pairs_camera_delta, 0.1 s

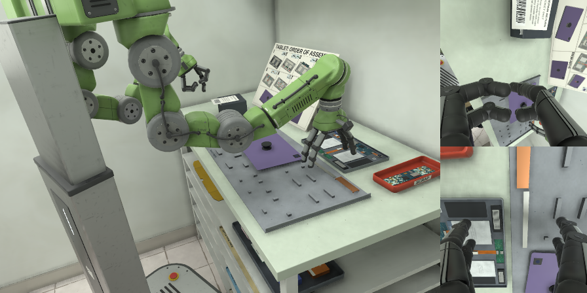R 326 24 966, 12 89 45, -94 25 -24, 126, tips 19 -74 147, 18 74 147, -18 74 147, -18 -74 147. L -68 -229 1278, 59 72 36, 79 -60 -9, 0, tips 0 0 147, 18 -11 108, -18 -11 108, -18 11 109. Base. Camera 540, -12 -89 -45

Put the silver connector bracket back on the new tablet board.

R: position x=-1 y=+0 z=+0 grip=-4 thumb thumb_x=+0 thumb_y=+8 thumb_z=+0 index index_x=+0 index_y=-5 index_z=+0 middle middle_x=+0 middle_y=-5 middle_z=+0 ring ring_x=+0 ring_y=+5 ring_z=+0 | L: position x=+0 y=+0 z=+0 thumb thumb_x=+0 thumb_y=+0 thumb_z=+0 index index_x=+0 index_y=+0 index_z=+0 middle middle_x=+0 middle_y=+0 middle_z=+0 ring ring_x=+0 ring_y=+0 ring_z=+0 | base forward=+0 left=+0 turn_left=+0.0
